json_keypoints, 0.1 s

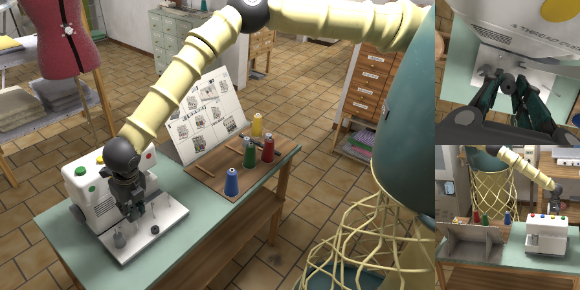R 807 248 133, 14 -9 -99, -42 -91 2, 28. Camera 402 705 794, 24 -76 -61, -95 -30 0
{"arm": {"points": [790.9, 258.3, 251.6, 817.5, 269.6, 132.6, 797.0, 225.8, 133.7]}}

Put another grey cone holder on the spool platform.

{"arm": {"points": [791.0, 258.1, 238.4, 815.6, 265.3, 119.5, 799.2, 230.0, 120.4]}}
